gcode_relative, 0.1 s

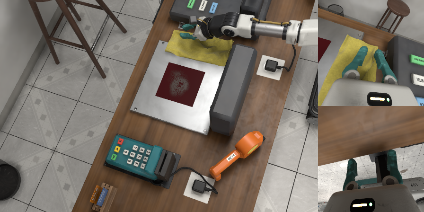R 399 46 58, 1 0 -100, 0 -100 0, 72. L 783 357 58, 86 6 -51, 7 -100 0, 17. Camera 437 1037 1256, 26 -29 -92, -92 -36 -14

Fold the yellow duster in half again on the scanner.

T2 G91 G1 X-9.6 Y1.7 Z8.0 A-0.3 B4.3 C1.0 S16.6
